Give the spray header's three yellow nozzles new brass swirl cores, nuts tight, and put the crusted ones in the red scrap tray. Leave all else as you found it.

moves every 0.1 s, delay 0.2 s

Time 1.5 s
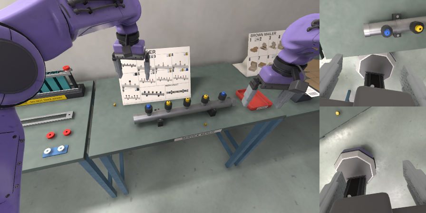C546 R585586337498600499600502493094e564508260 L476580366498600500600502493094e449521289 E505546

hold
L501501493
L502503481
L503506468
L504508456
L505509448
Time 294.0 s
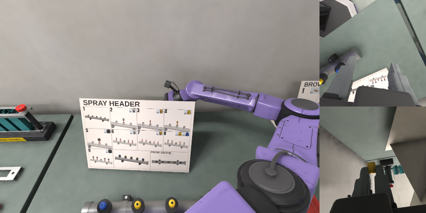C545 R492629370417556501500502400011e600580320 L416582263502600499425502566054e376557193 E467546

hold
Re498490502 Le500500499
hold
Re497488503 Le500500500
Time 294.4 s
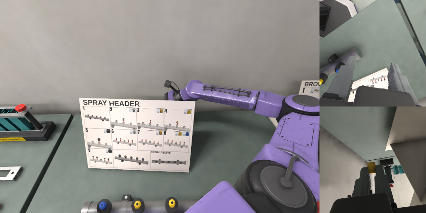C545 R492629370417556501500502400011e600577320 L416581263502600499425502566054e376557193 E467546

hold
Re497487503 Le500500500
hold
hold
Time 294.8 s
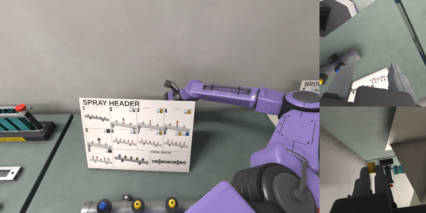C545 R492629370417556501500502400011e599573321 L416581263502600499425502566054e376557193 E467546

hold
hold
hold
hold
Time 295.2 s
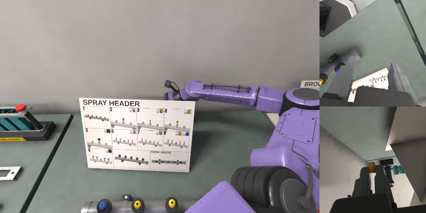C545 R492629370417556501500502400011e599572321 L416581263502600499425502566054e376557193 E467546

R506500500
R513499500
R523499500
R531498500
R539498500
R545498501
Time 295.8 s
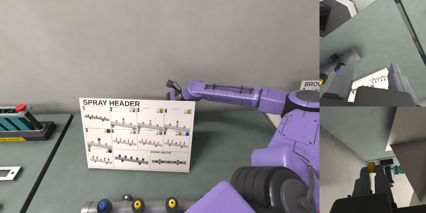C545 R496629370417556501500502400011e603574318 L416581263502600499425502566054e376557193 E467546

R550498501
R554498501
R558498501
R560498501
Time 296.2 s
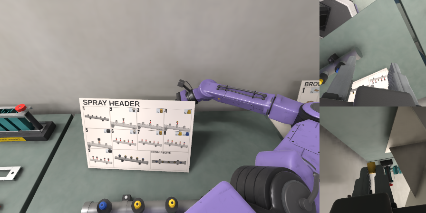C545 R509628370417556501500502400011e610580308 L416581263502600499425502566054e376557193 E467546

R560498501
R560498500
R557497500
R555497501
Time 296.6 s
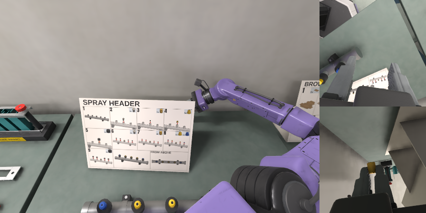C545 R528627371417556502499502400011e615585298 L416581263502600499425502566054e376557193 E467546

R549497501
R544498501e503508487
R535498501
R527498501
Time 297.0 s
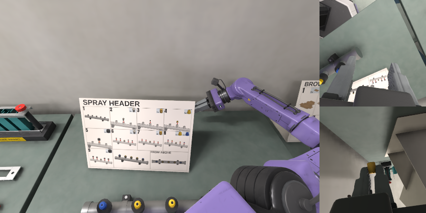C545 R546626371417556501500502400011e617588292 L416581263502600499425502566054e376557193 E467546

R517499500
hold
hold
hold
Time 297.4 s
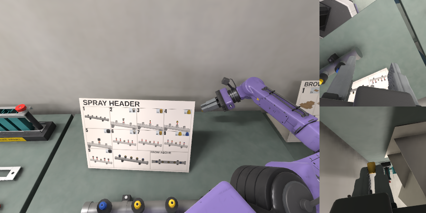C545 R552626371417556501500502400011e617589290 L416581263502600499425502566054e376557193 E467546

hold
R499500501
R498500501 B500500499
L500500501 B500500497
R497499501 L501500502 B500500495
R497499501500499500500 L501500503500501500500 B500500493
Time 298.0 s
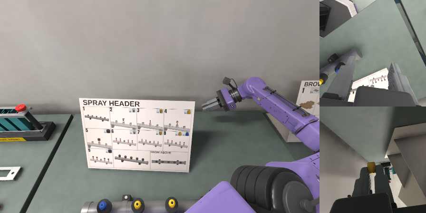C545 R552626371417556501500502400011e617589291 L416581263502600499425502566054e376557193 E467546

R495500501 L502500503 B500500491
R493500502500498500500 L502500503 B500500490
R491500503 L502500503500501500500 B500500489
R488500504500498500500 L502500503 B500500487
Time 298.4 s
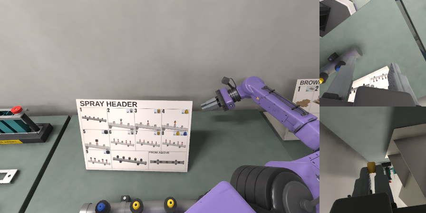C545 R551626372417556500501502400011e617589292 L417581264502600499425502567054e376557194 E467546

R486500504500498500500 L501500503500501500500 B500500485
R484500504500497500500 L501500503500501500500 B500500484
R482500504500497500500 L501500503 B500500483
R479500505500496500500 L501500503500501500500 B500500482
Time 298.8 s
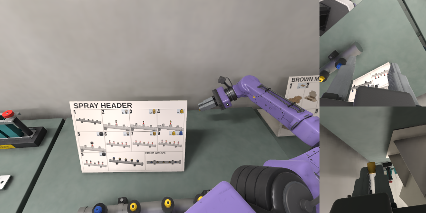C545 R546626373417556498504502400011e615587296 L417581265502600499426502567054e376557195 E467546

R477500505500496500500 L501500503500501500500 B500500481
R476499505500495500500 B500500480
R474499505500495500500 L502500502500501500500 B500500478
R473499505500495500500 L502500502 B500500477
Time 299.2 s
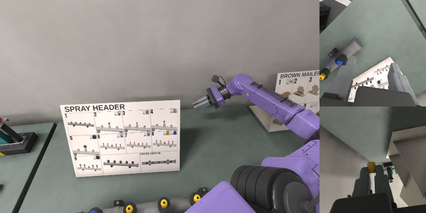C545 R540626375418556494508501400011e614584301 L417581266502600498427502568054e376556197 E467546

R471500505500495500500 L502500502500501500500 B500500477
R470500505500495500500 L501500502 B500500476
R468500505500494500500 B500500475
R467500505501494500500 L500500502 B500500475
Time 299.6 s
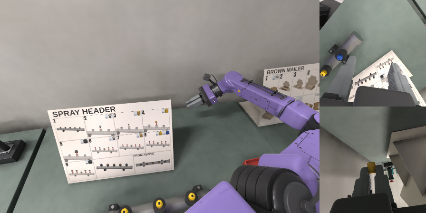C545 R532626376418556489514501401011e610580308 L418581266502600498427502569054e376556198 E467546

R466500504501494500500 B500500475
R464500503500494500500 B500500474
R464500503500494500500 L500500501500501500500 B500500474
R463500502500494500500 B500500474
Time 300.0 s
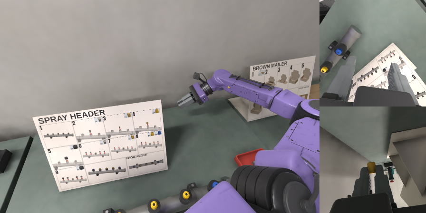C545 R521626377419556484520502402011e604575316 L418581267502600498427502569054e376556198 E467546

R463500502500494500500 B500500474
R463499501500494500500 B500500474
R463500500500493500500 B500500475
R462499499500493500500 L500500499 B500500475
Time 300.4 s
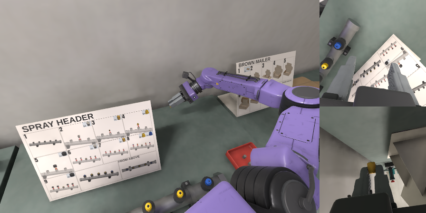C545 R510626378420556478527501404011e596570323 L418581267502600498428502569054e376556198 E467546

R462500499501493500500 B500500475
R463499498501494501500 B500500476
R464500497500494501500 L500499499500499500500 B500500477
R465500497500494500500 L500499498 B500500478
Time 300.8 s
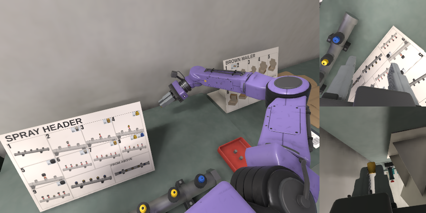C545 R498626378422557473534502406011e587567330 L418582267502600498428502569054e376556198 E467546

R466500496500494500500 B500500478
R467500497500494500500 L499500498 B500500479
R468500496500494500500 B500500481
R469500495500495500500 L499500498 B500500482
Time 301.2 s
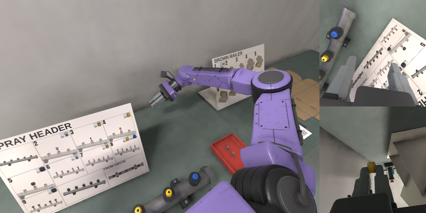C545 R487626377424556467541501409011e577566335 L418581266502600498427502569054e376556197 E467546

R470499495500495500500 L499500497500499500500 B500500483
R472499495500495500500 L499500497 B500500484
R474499495500495500500 L499500497 B500500486
R476500494500496500500 L499500497500499500500 B500500487
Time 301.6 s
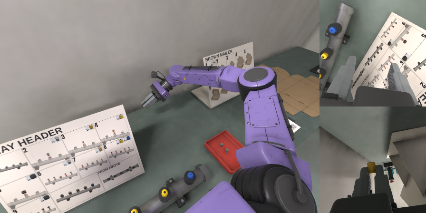C545 R479626376426556463546501411011e570566337 L418581266502600498427502568054e376556197 E467546

R478500495500496500500 L498500497 B500500489
R480500495 L499500497 B500500490
R483500496501497500500 L499500497500499500500 B500500492
R485500496501497500500 L499500497 B500500493
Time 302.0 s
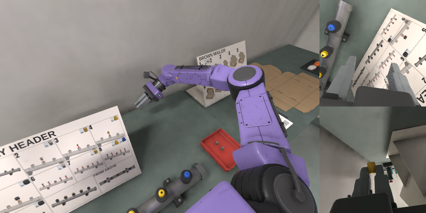C545 R471626374428556460549501413011e563566339 L417581265502600498426502568054e376556196 E467546

R487500497 L498500496 B500500495
R489500497500498501500 L498500496500499500500
R491500497 L498500496
R492499497500498500500 L498500496500499500500
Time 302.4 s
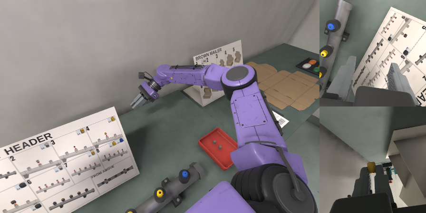C545 R467626373429556458552502415011e559566340 L417581264502600498426502567054e376557195 E467546

R494499498 L499500497500499500500
R496500499 L499500498
L500500499500499500500
R499500500
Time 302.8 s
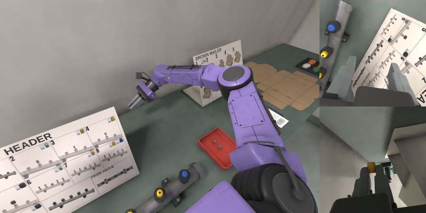C545 R465626372430556457553502415011e557566340 L416581263502600498425502566054e376557194 E467546

hold
hold
E506500
E527500
E559500
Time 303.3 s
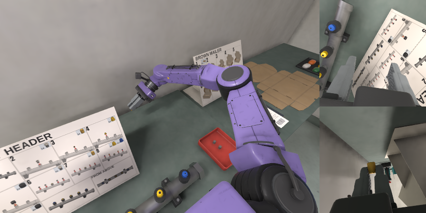C545 R466626373429557458552502415011e558566339 L417581264502600498425502567054e376557195 E468546

E589500
E606500
E602500
E578500
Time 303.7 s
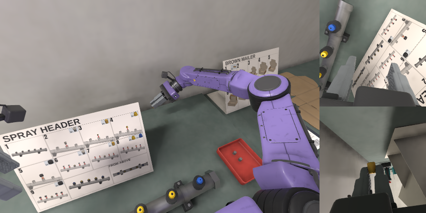C545 R517626376419557484520502402011e592566313 L433581290501600498453502588054e371557240 E488546

hold
hold
hold
hold
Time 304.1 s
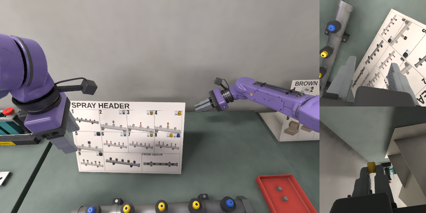C545 R547626369418557501499502400011e607566292 L447581303501600498472502596054e376557266 E500546

hold
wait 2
B497500500
B488500500
B474500500
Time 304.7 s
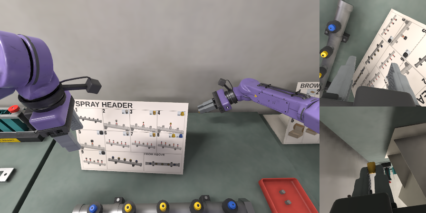C546 R547626369418557502499501400011e607566292 L447582303501600498472502596054e376557267 E500546

B460500500
B449500500
B441500500
B436500500
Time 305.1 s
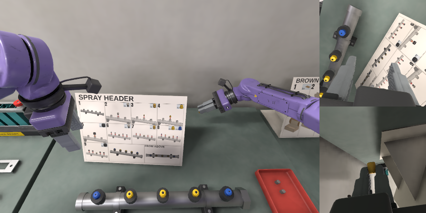C545 R547626369418557502499502400011e607566295 L447581303501600498472502596054e376557270 E500546

B435500500
B437500500
B441500500
B449500500
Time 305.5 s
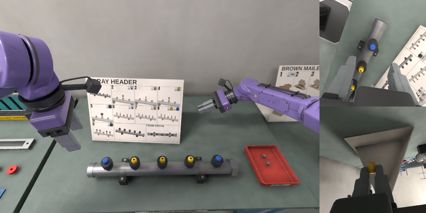C545 R547626369418557502499502400011e607566292 L447581303501600498472502596054e376557267 E500546

R500501501 B459500500
B473500500
B487500500
hold
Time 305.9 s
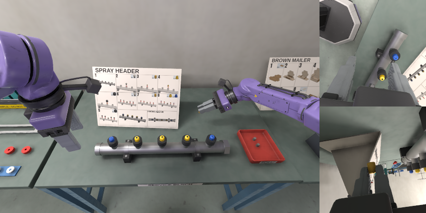C545 R547626370418557502499502400011e607566293 L447581304501600498472502596054e376557268 E500546

hold
hold
hold
hold
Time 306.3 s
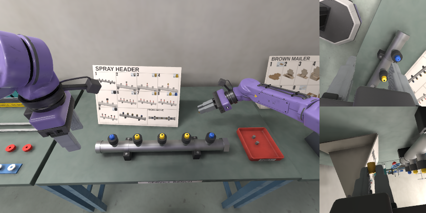C546 R547626369418557502499501400011e607566291 L447582303501600498472502596054e376557266 E500546

hold
hold
R502502501 L505501503500501500500
R504504500 L510502503
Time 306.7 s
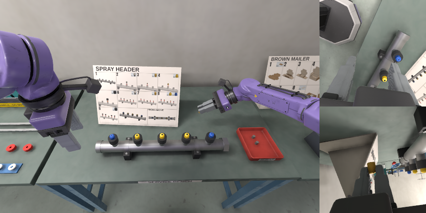C545 R547626369418557502499502400011e607566292 L447582303501600498472502596054e376557267 E500546

R506506500 L518504505500502500500
R509509501 L524506508500503500500
R512512503 L530507512500504500500
R514514503 L535509513500505500500
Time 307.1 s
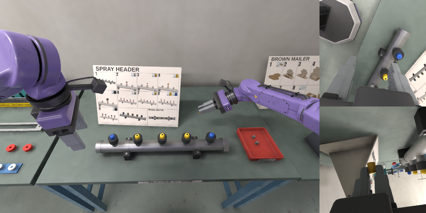C545 R549628369418556502499502400011e607567292 L451582305500600498474502597054e378556271 E500546

R515516503 L541510515500506500500
R516517503 L545511516500506499500
R516519503 L549512517500507499500
R516520503 L552513518501507499500e541504540
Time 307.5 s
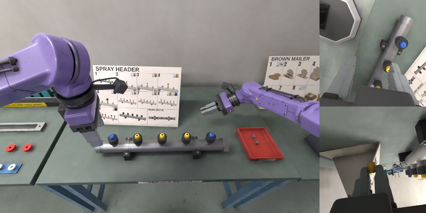C545 R553632370417556502499502400011e607570293 L463585309500600497480503598054e386554281 E500546

R514521503 L555514519501507500500
R513522502 L558514520501508499500
R509522501 L560514521501508499500
R506521501 L561514521501508499500
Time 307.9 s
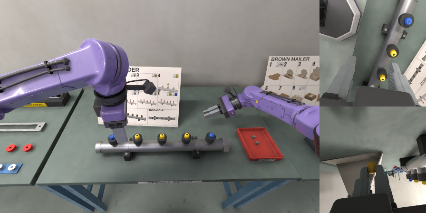C545 R558639371417556502499502400011e605575294 L479590315500600497487503599054e399555293 E500546

R503520500 L561515521500508499500e558512528
R501518500 L561516522500508499500
R500515500 L560516522501508499500
R500512500 L559515521501508499500
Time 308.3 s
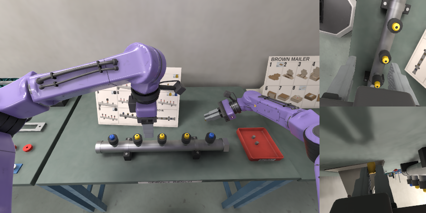C545 R559645371417556502499502400011e603579295 L498594321500600497495503600054e417558302 E500546

R500510500 L558515520501508500500e559515511
R500508500 L556515519501508500500
R500507500 L552519517501508500500
R500505500 L545524515501507499500
